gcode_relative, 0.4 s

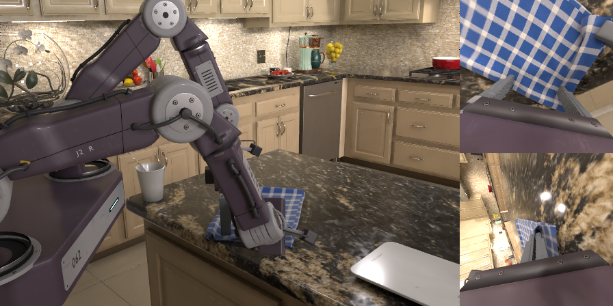R 494 211 33, 22 87 -44, -4 -45 -89, 3. L 365 290 17, 0 0 -100, 6 -100 0, 105. Camera 410 -694 480, -3 96 -28, 100 2 -3

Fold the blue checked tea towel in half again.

T1 G91 G1 X-3.7 Y-12.9 Z-2.4 A-1.1 B0.4 C-4.7 S0.6
